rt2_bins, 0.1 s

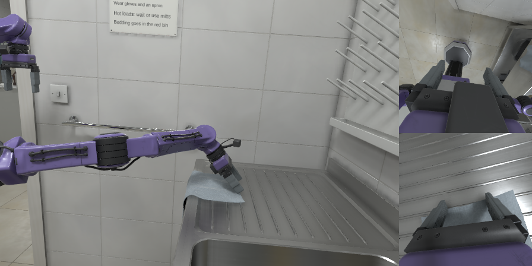R 372 -902 915, -3 -65 -76, -100 4 0, 90. L 415 -78 1195, 0 0 -100, 0 -100 0, 94. Camera -516 -788 1302, 97 4 -23, 6 -100 7

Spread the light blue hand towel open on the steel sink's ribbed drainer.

0 125 121 128 117 128 126 11 128 128 128 128 128 128 0
